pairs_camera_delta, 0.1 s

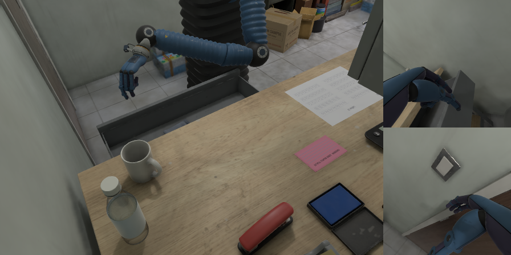R -586 -565 1008, 9 70 71, -87 40 -29, 116, tips 15 -27 139, 23 111 142, 6 111 142, -11 112 137. L -240 -129 1055, -7 92 40, 39 -34 86, 13, tips 17 -21 144, 15 -64 142, 6 -34 80, -9 -32 70. Camera 777, -9 -70 -71

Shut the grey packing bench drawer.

R: position x=+0 y=+0 z=+0 rotation rx=-0.1 ry=+0.0 rz=+0.0 | L: position x=+2 y=+29 z=+32 rotation rx=-8.0 ry=-4.4 rz=-2.0 grip=-1 thumb thumb_x=-1 thumb_y=+2 thumb_z=-1 index index_x=+0 index_y=-1 index_z=+0 middle middle_x=+0 middle_y=+1 middle_z=+1 ring ring_x=+0 ring_y=+0 ring_z=+0
